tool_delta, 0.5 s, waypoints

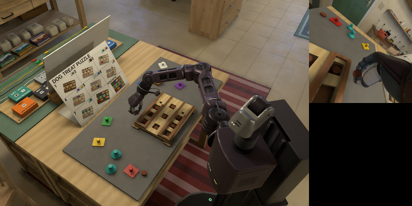R -96 1042 909, -1 100 0, -78 0 -63, 18, tips 12 23 104, 20 54 106, 5 54 105, -9 34 48, -18 35 43. Base. Camera 1120, 0 73 68, 100 0 0

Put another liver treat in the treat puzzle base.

R533432517500501475485t501514496i499493498m500494498r500500500l500500500
